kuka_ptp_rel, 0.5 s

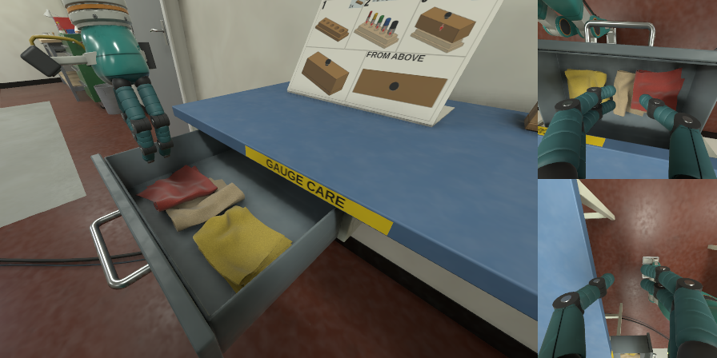R joints 62 124 -57 136 109 -69 -148, 273 -403 984, 1 1 -100, -100 0 -1, 36, tips 0 -27 146, 12 26 146, -12 26 147. L joints 48 121 -67 137 102 -48 -63, 240 396 885, -2 -14 -99, -1 99 -14, 32, tips 0 25 146, 12 -24 146, -12 -24 146. Torso joints 465. Base. Head 46 36. Camera 168 63 1030, 57 58 -58, 72 -70 0

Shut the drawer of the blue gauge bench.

R: PTP_REL {A1 0.01, A2 0.13, A3 -0.07, A4 0.07, A5 0.02, A6 0.09, A7 -0.06}
R: GRIP(36.5)
L: PTP_REL {A1 -0.49, A2 2.20, A3 -1.87, A4 -0.19, A5 3.07, A6 0.83, A7 -4.54}
L: GRIP(31.8)
